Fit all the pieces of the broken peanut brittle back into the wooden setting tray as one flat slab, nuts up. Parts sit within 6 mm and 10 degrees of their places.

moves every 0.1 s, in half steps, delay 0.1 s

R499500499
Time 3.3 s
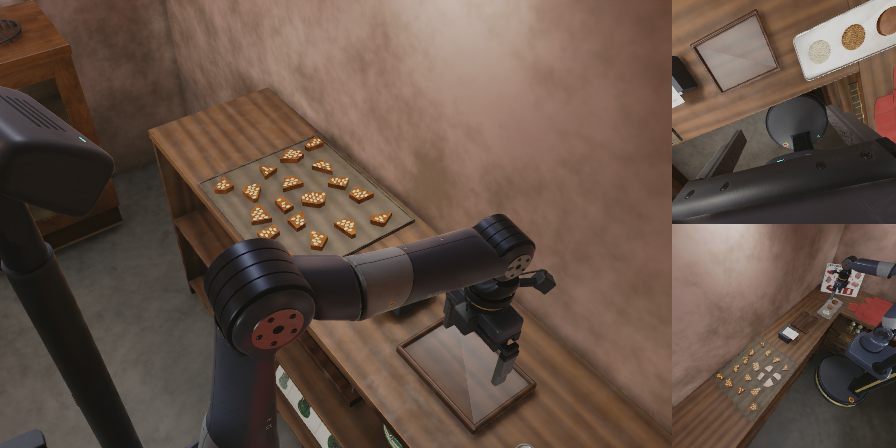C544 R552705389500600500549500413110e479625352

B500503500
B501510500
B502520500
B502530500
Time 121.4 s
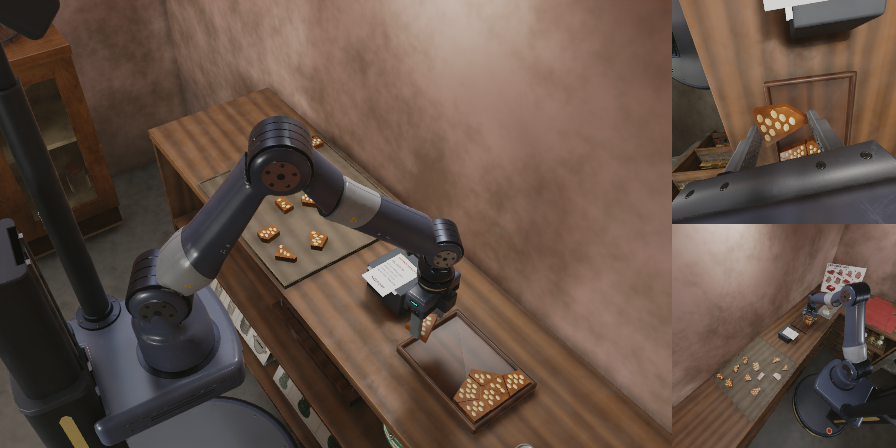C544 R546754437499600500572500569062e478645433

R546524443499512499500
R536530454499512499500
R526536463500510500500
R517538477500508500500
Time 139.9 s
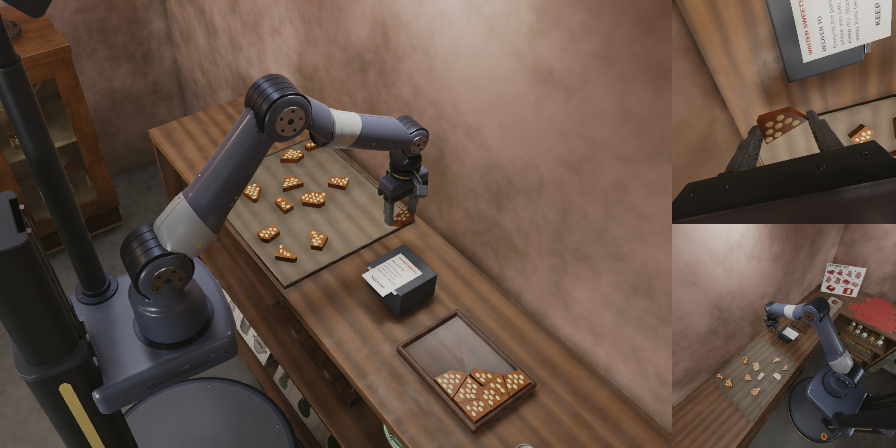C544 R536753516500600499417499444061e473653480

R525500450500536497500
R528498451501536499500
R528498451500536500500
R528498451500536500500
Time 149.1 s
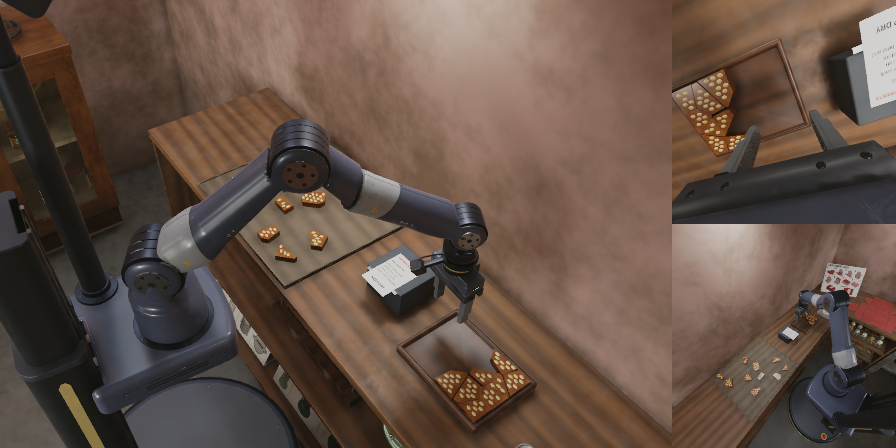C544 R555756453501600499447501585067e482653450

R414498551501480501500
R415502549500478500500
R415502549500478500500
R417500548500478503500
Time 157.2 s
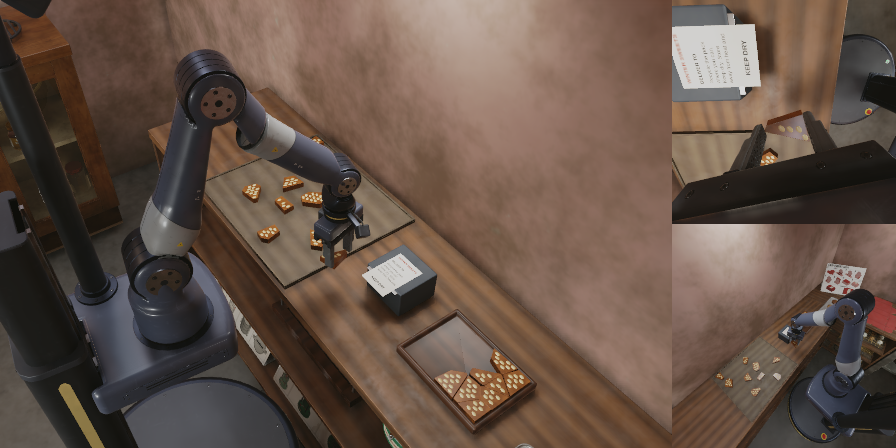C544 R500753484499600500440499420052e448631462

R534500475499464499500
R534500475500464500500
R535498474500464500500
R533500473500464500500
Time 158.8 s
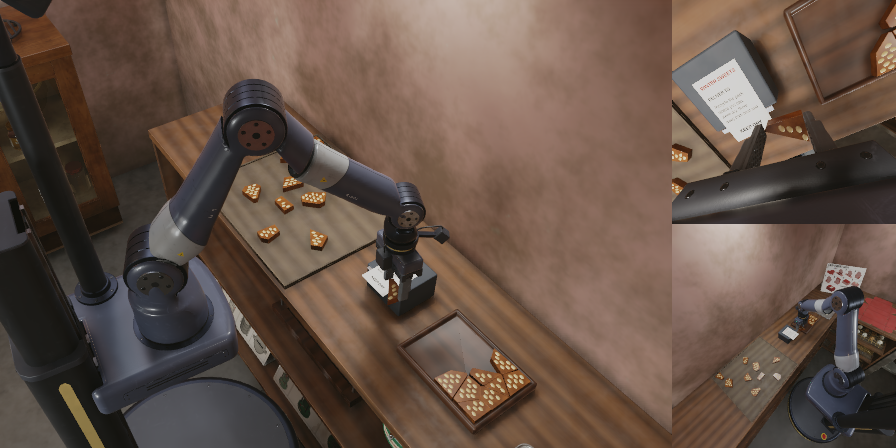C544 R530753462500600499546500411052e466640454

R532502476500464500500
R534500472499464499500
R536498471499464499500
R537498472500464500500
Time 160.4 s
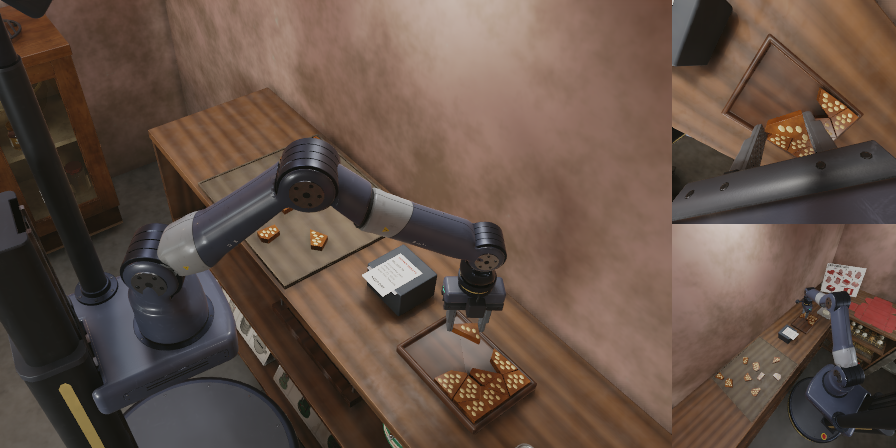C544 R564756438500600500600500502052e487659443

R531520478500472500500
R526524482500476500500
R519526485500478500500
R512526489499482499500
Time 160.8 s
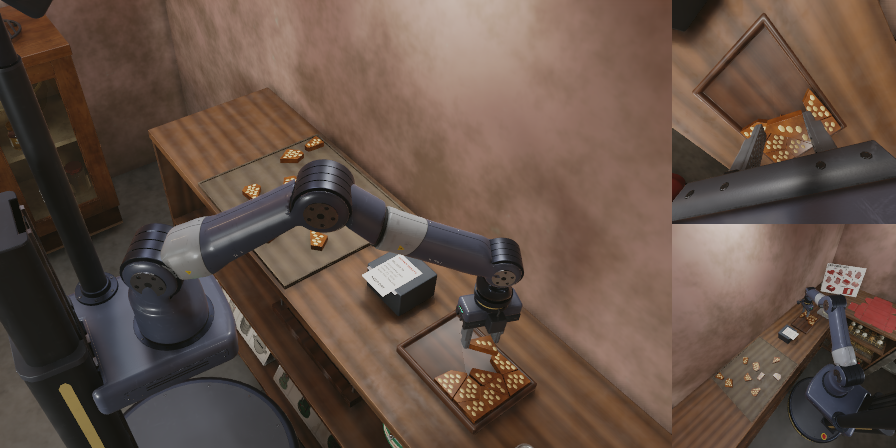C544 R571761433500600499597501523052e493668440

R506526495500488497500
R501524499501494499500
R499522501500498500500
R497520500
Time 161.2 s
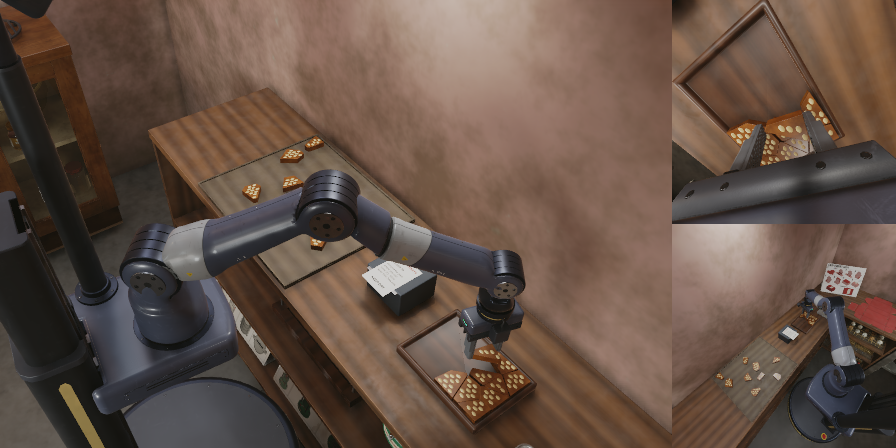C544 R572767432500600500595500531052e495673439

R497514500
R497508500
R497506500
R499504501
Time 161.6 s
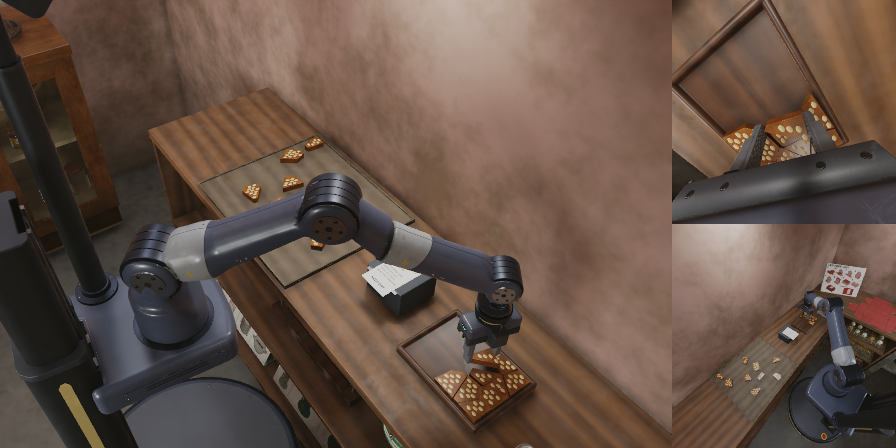C544 R572770432500600499595500531052e496674439

R500502500
hold
R497500500
hold
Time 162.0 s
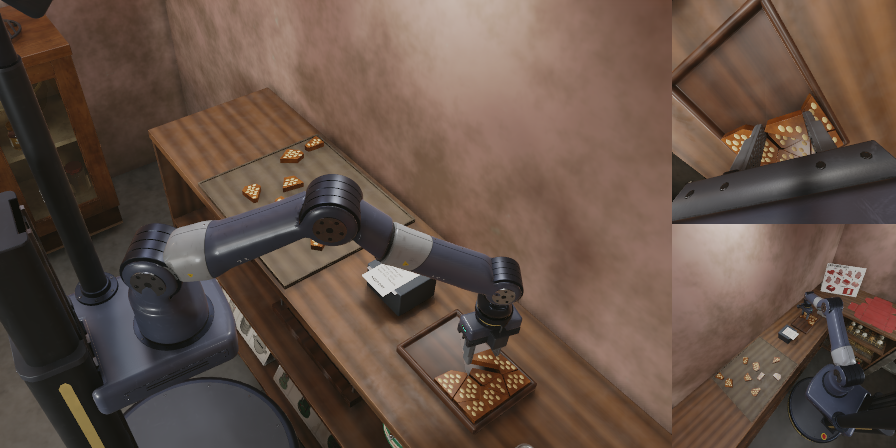C544 R572771432500600499595500531052e496675439

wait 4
R497496500
hold
hold
hold
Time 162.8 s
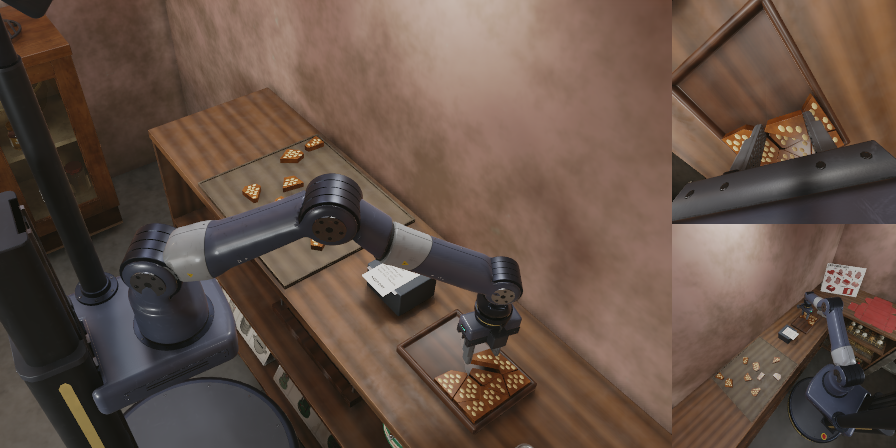C544 R572771432500600499595500531052e496675439

R497500500
R496502498
R496504498
R497504500
R497506500
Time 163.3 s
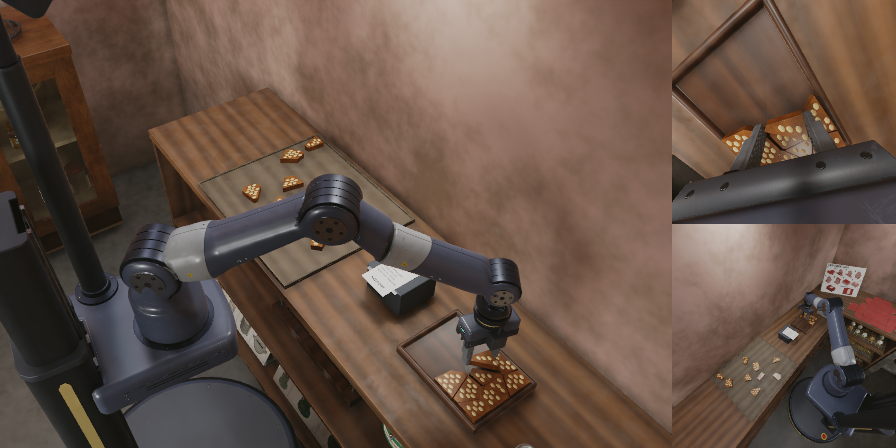C544 R572772432500600499595500531052e496675439

R497508500
R497508500
R499508499
R499506499
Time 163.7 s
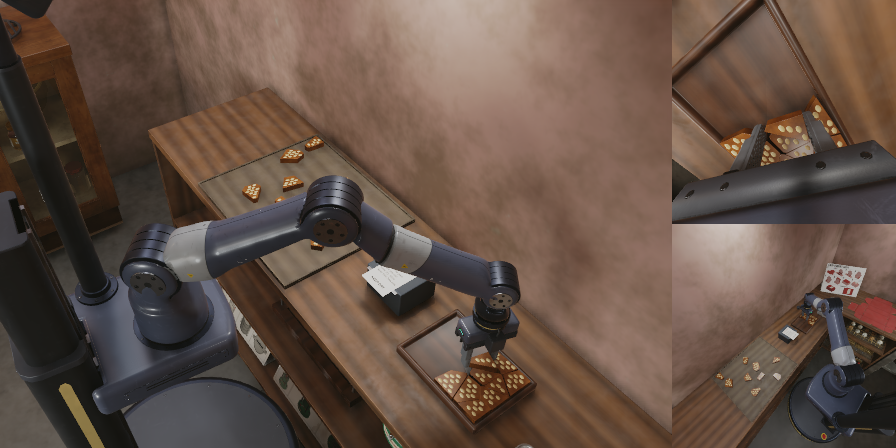C544 R572774432500600499595500531052e497676439

R500504497
hold
R502500496
R502500496
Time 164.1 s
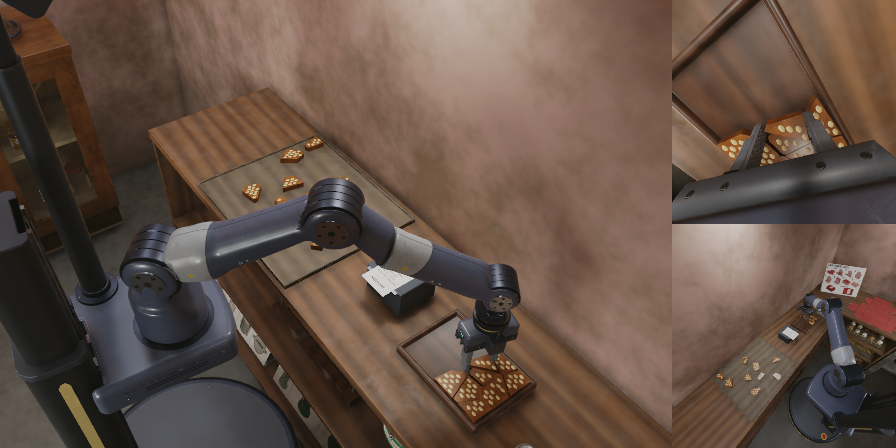C544 R572775431500600499595500531052e497677439

R502500496
hold
R499500496
hold
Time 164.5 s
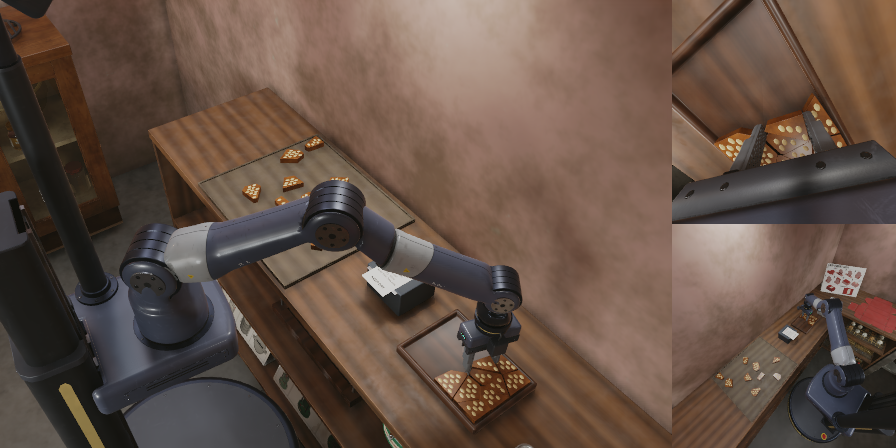C544 R573775431500600499595500531052e497678438

hold
hold
R497496500
R497496497
R497496497
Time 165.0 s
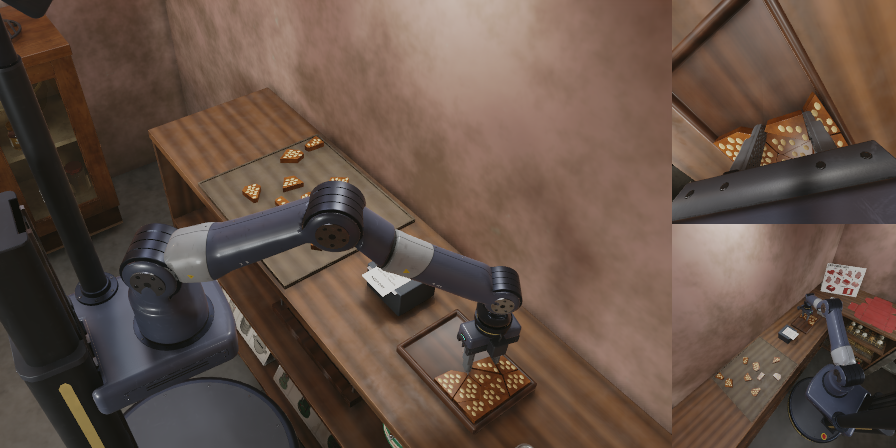C544 R573775430500600499595500531052e497678438

hold
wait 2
R500498500
R503498500
R501498501
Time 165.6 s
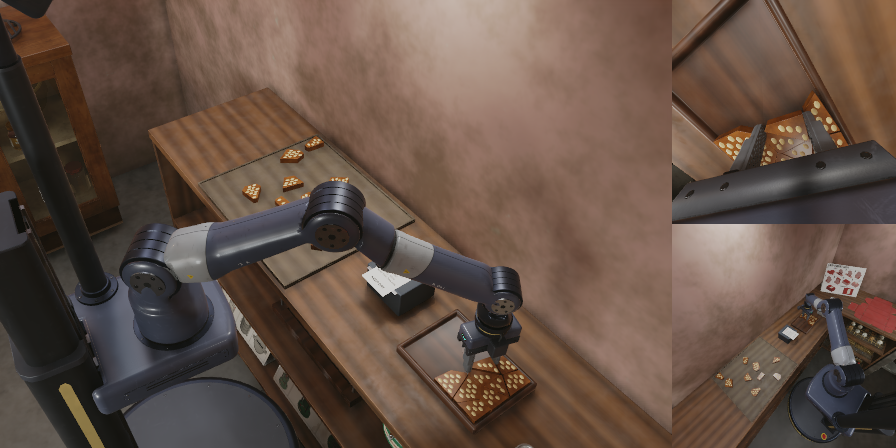C544 R573775430500600499595500531052e497678438

R503498503
hold
R501498501
hold
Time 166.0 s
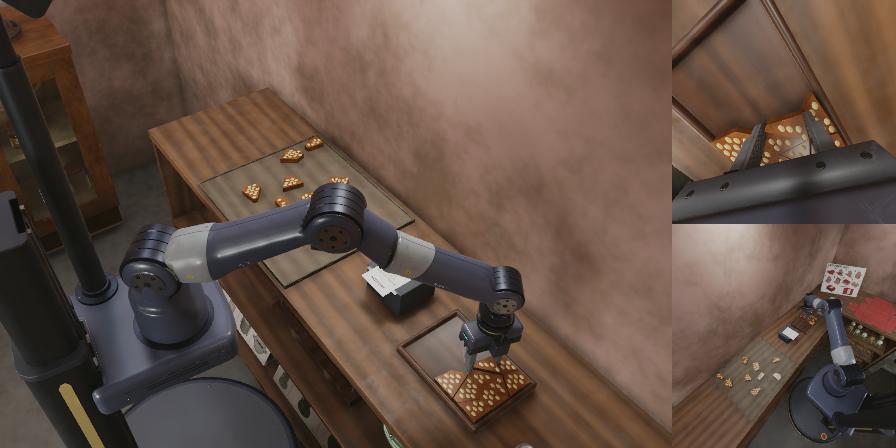C544 R574775430500600499595500531052e498679438

hold
hold
R497496500500500500514
R497496500500500500510
hold
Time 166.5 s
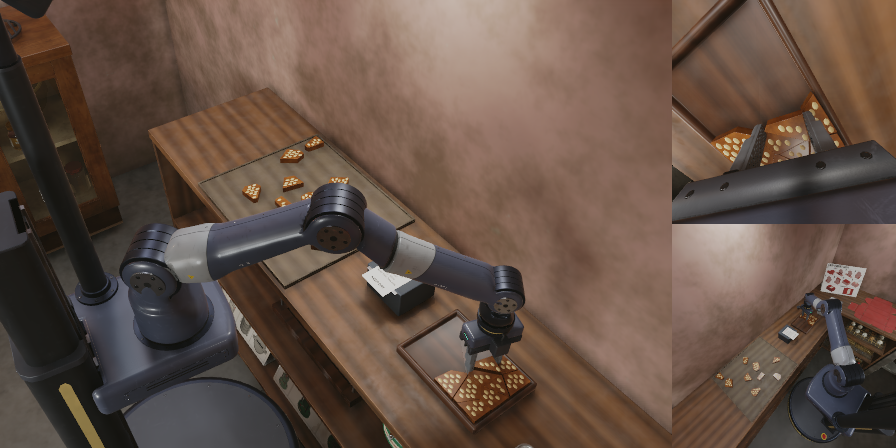C544 R574775431500600499595500531053e498679438

hold
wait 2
R499494499
R499488499
R499478499
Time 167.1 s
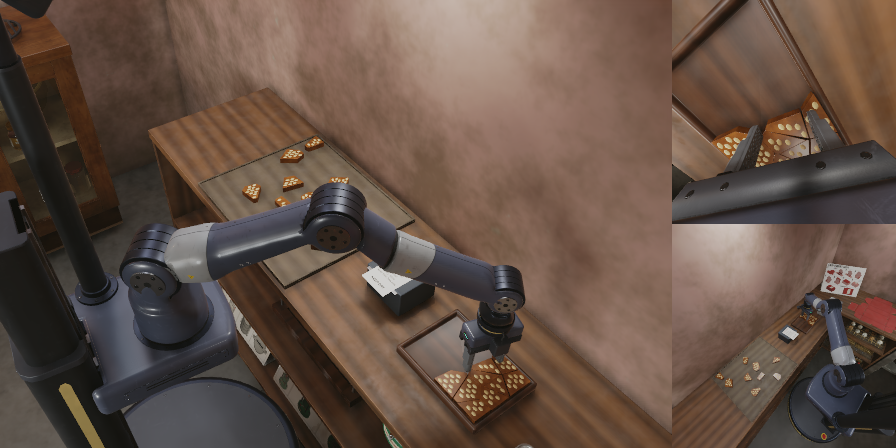C544 R574775431500600499595500531062e498679438

R497472500
R496464504500506500500
R491460511500512500500
R483458520500516500500
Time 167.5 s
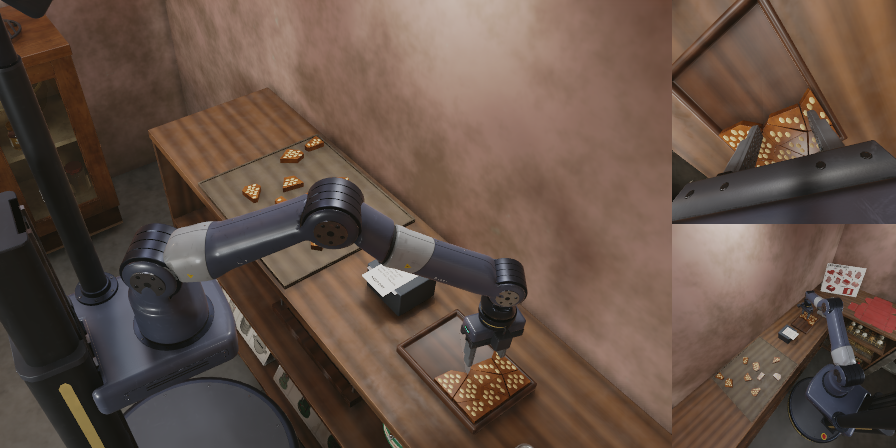C544 R573769431500600499596500529062e496676438

R477462529500522500500
R471464539500528500500
R469470546500532500518
R466478549500534500500
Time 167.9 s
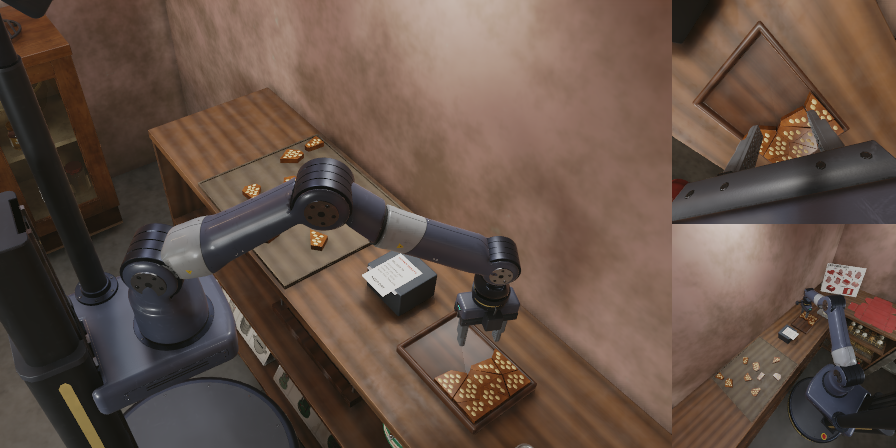C544 R569761437500600499599500513062e492667442

R460484552500534500500
R460486552500534500500
R462488550501536501500
R463490549503536500500
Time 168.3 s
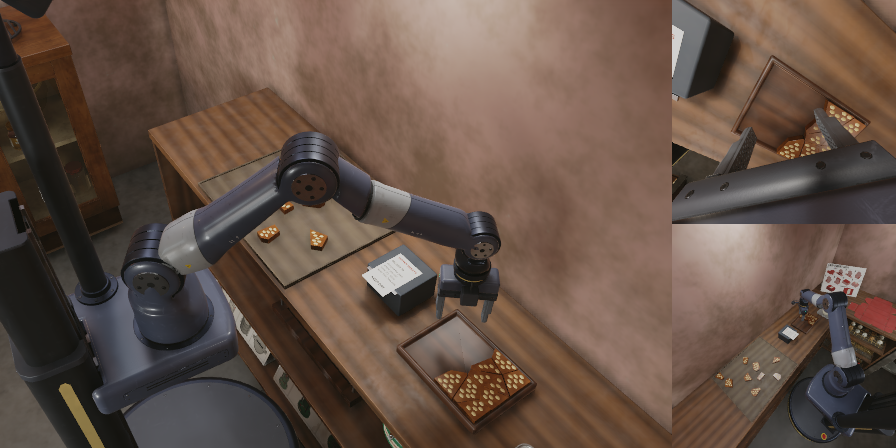C544 R561757448500600499599500487080e486659448

R463494549500536500500
R465496550500534500500
R466498549500534500500
R465498545500536500500
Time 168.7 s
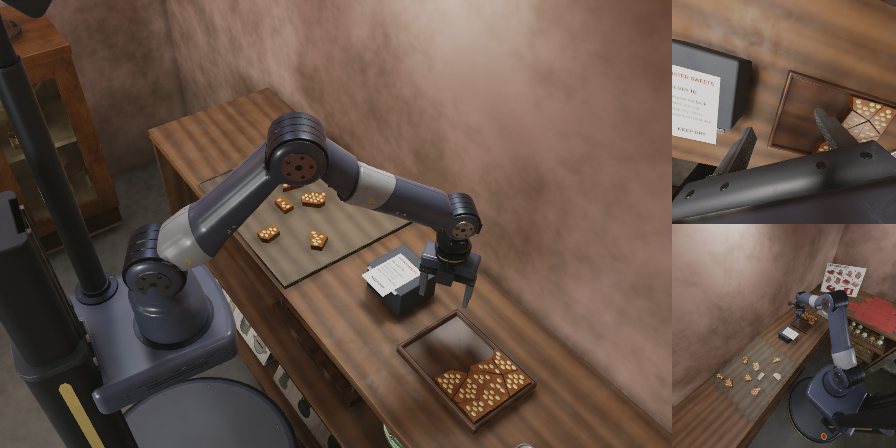C544 R554756460500600499592500460080e482653453

R466498544500536500500
R468500542500534500500
R468500542501534499500
R465500542503536500500
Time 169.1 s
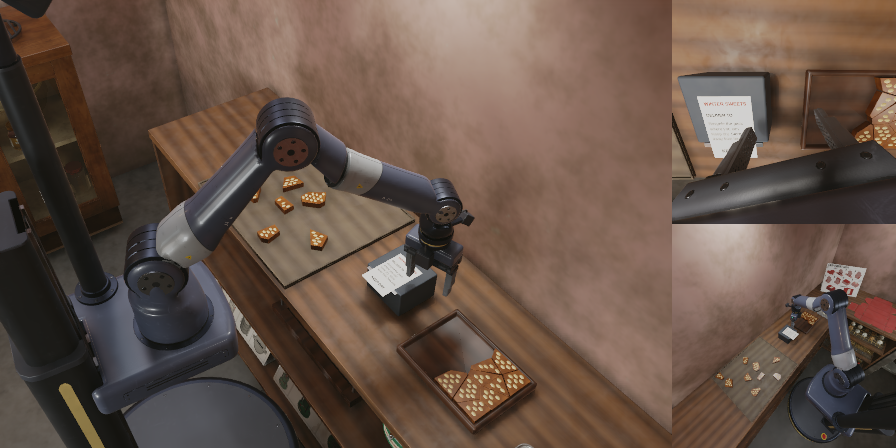C544 R547756469500600499577499437080e478650458

R465498539501536501500
R467498541500534500500
R468498545500534500500
R469496544500536500500
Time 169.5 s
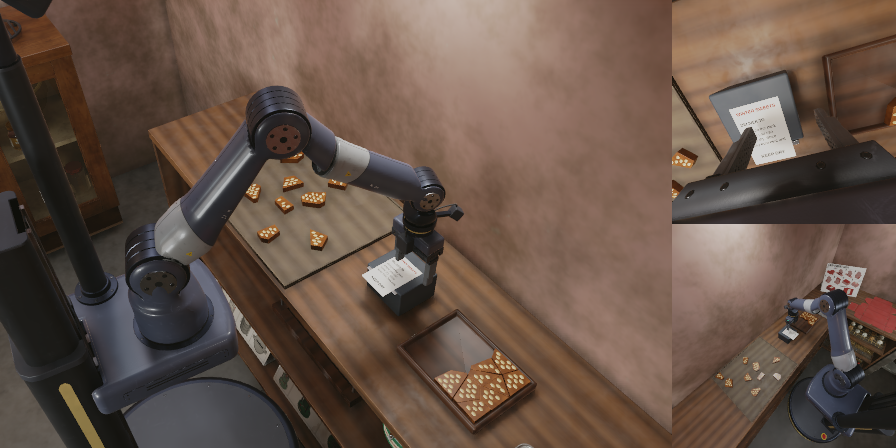C544 R539756479500600499557499418080e474647462

R469496544500536500500
R468498542500534500500
R469498541501534499500
R469498541501536499500
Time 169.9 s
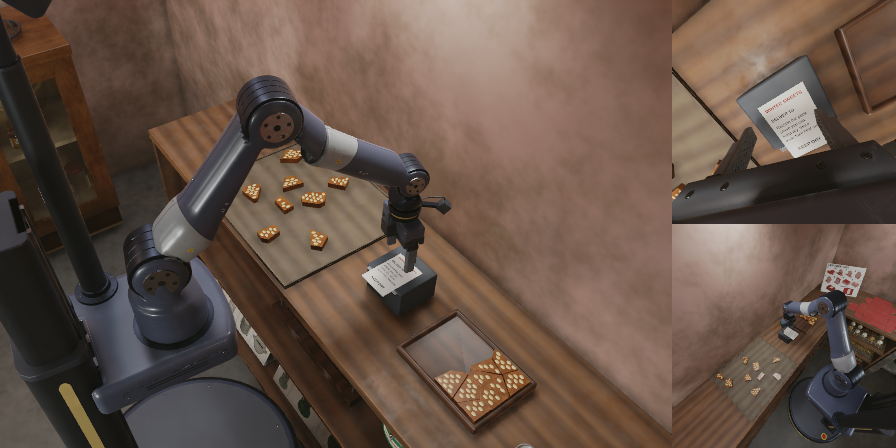C544 R533756489500600499533499406080e470645467

R469500541501536501500
R471500540501536501500
R472500541500536500500
R471500542500534500500
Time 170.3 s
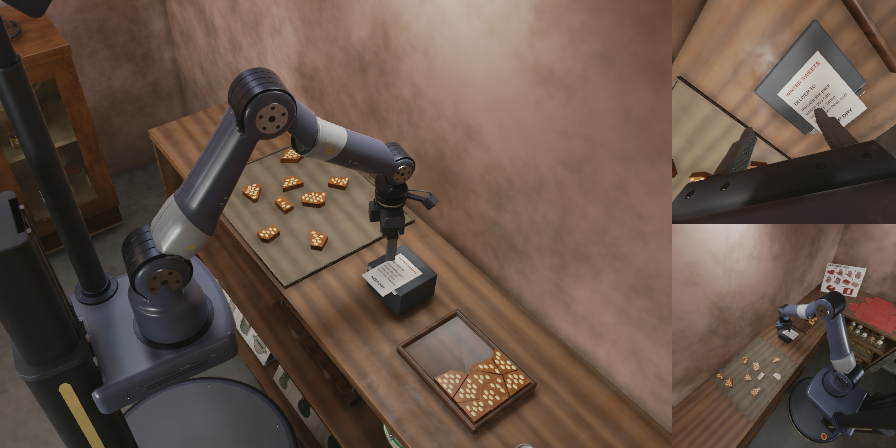C544 R526756498500600499506499400080e467644471

R469500544500534500500
R469500544501536499500
R471498542501536499500
R470498538500536500500
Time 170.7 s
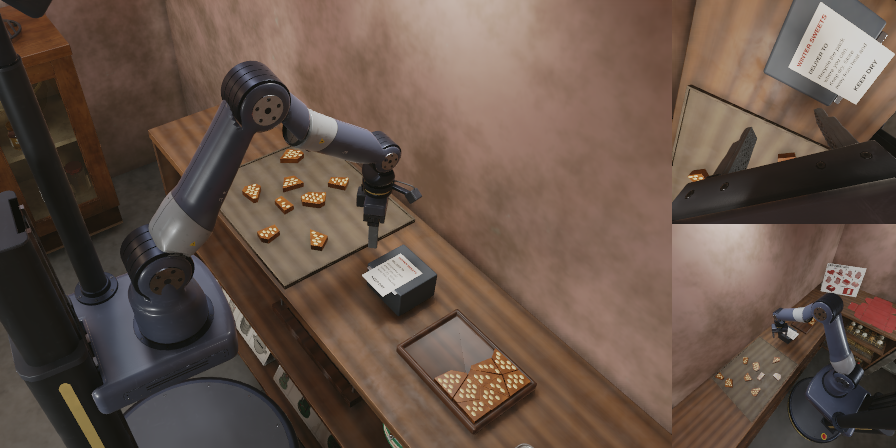C544 R520756508500600499479499402080e464643475

R468498539501534501500
R467498541501534501500
R466498544500536500500
R464500543500536500500
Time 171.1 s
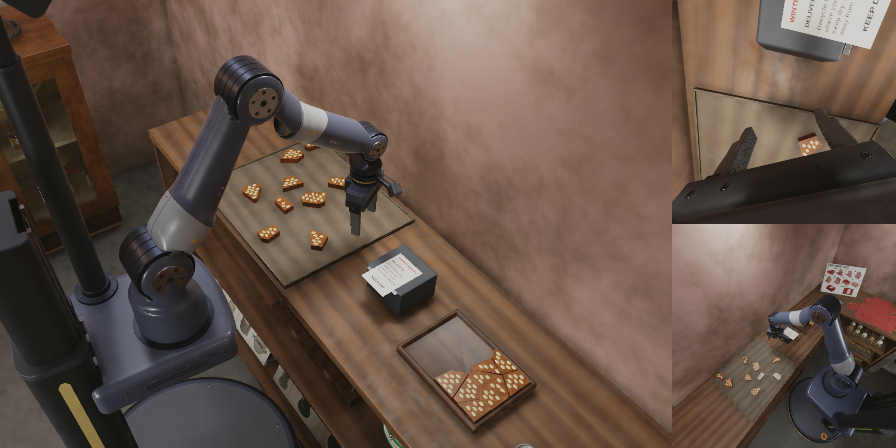C544 R513756517500600499453499412080e460643480

R464500543501536499500
R467500541501534499500
R468500545500534500500
R468500545500536500500
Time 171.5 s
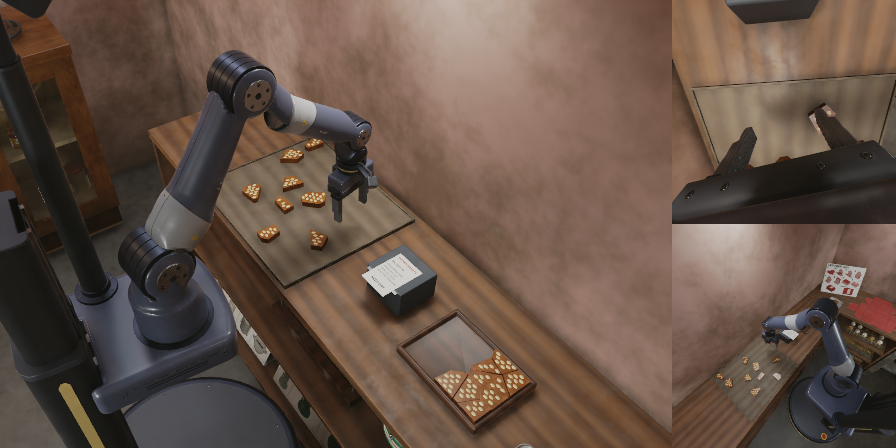C544 R506756527500600499431500428080e457643484

R466500546501536501500
R463500549501536501500
R462502550500536500500
R462502553501534499500
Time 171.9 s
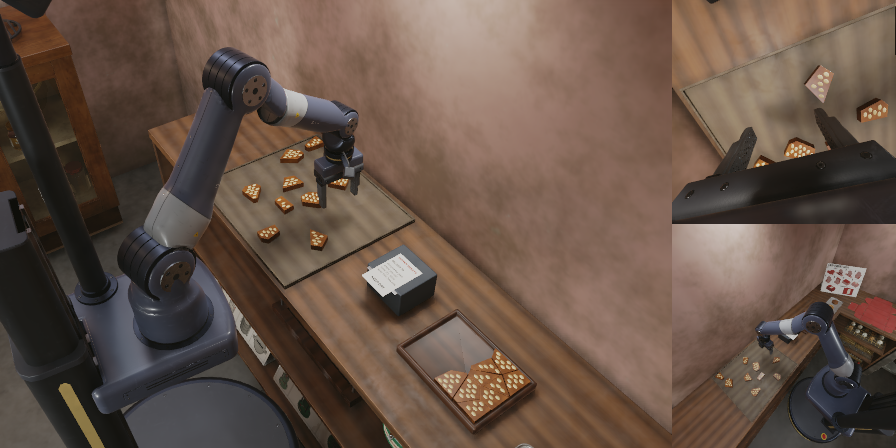C544 R498756538500600499414499449080e454645490

R466502552501534499500
R465506550500534500500
R465512550500534500500
R465516548501532499500
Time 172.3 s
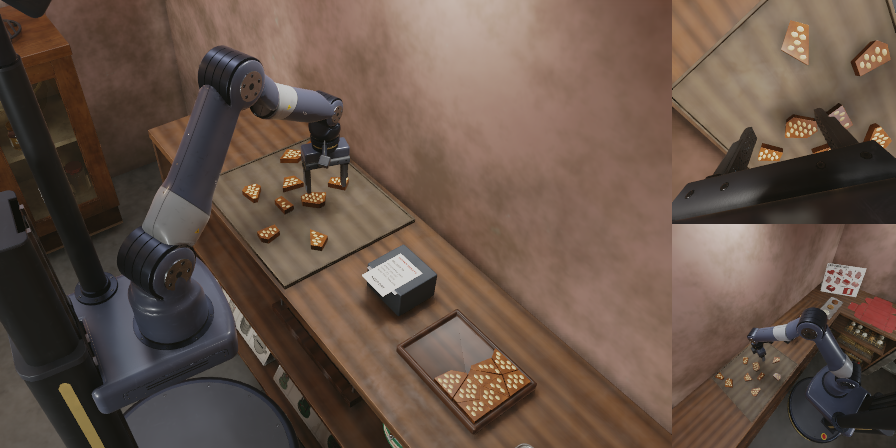C544 R490758550500600499403500474080e451647496

R468520539503528500500
R476524533501526501500
R482528525500522500500
R486528515500518500500
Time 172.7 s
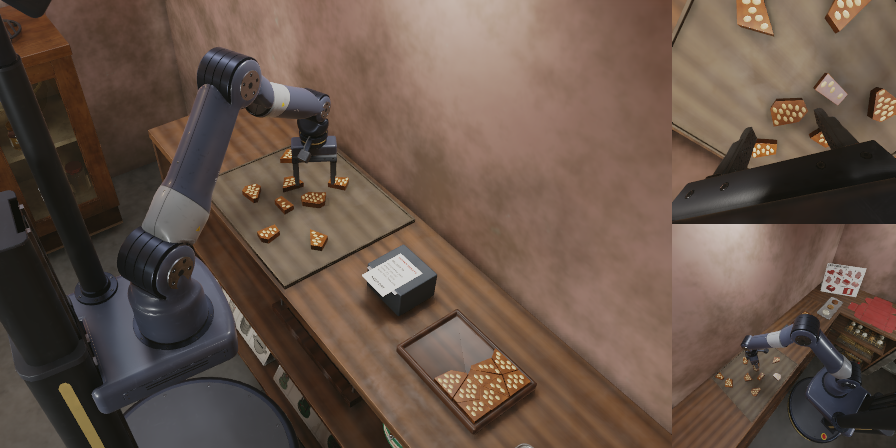C544 R483762560500600499400500496080e449652503

R491526505501514499500
R497524500501508499500
R500522497
R502518496
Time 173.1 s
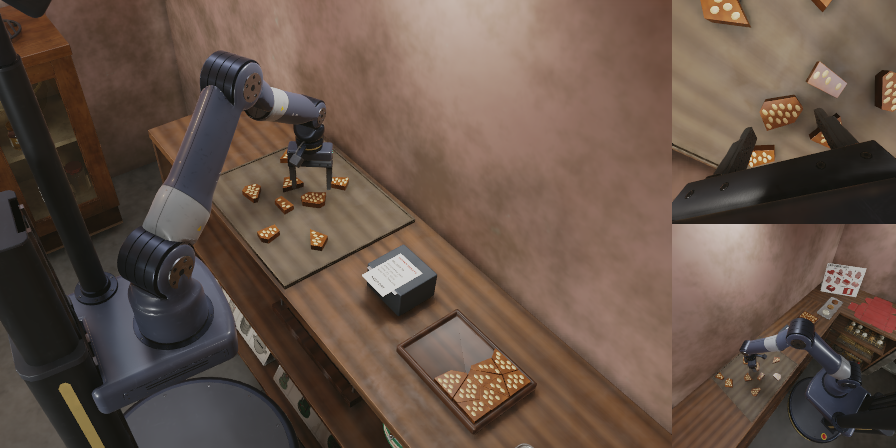C544 R481769562500600499400501507080e449655507

R500514497501500501500
R500510497
R500506497
R499504499
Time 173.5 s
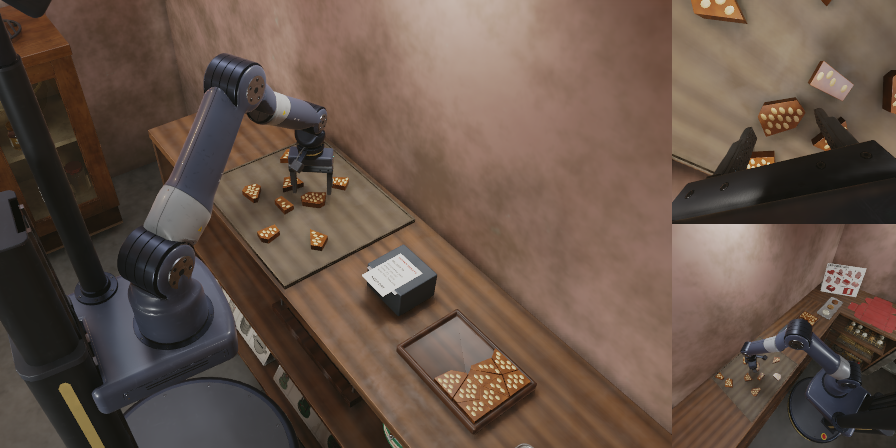C544 R482772562500600500400500507080e450657508

R499504499
hold
hold
hold
